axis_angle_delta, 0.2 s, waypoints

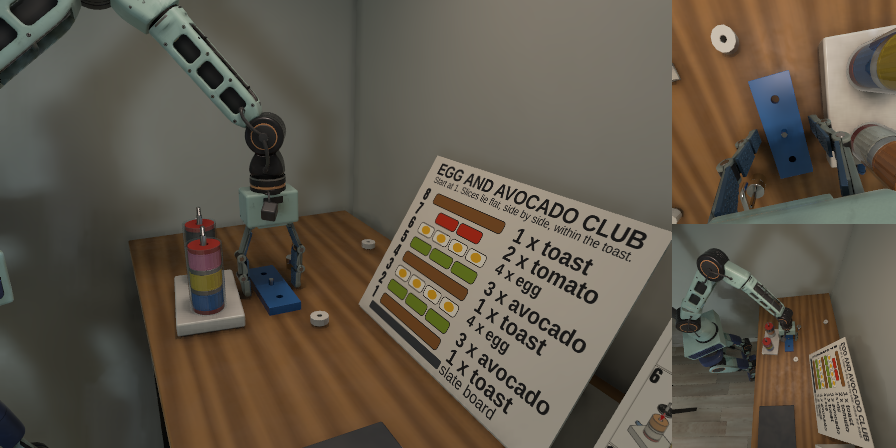R 493 -202 24, 0 1 -100, -92 39 0, 84. Base. Camera -56 -887 452, 68 65 -34, 69 -73 1

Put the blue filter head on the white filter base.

position: 0.0 0.0 0.1; rotation: -0.27 -0.67 0.70 0.2; gripper: 4.5
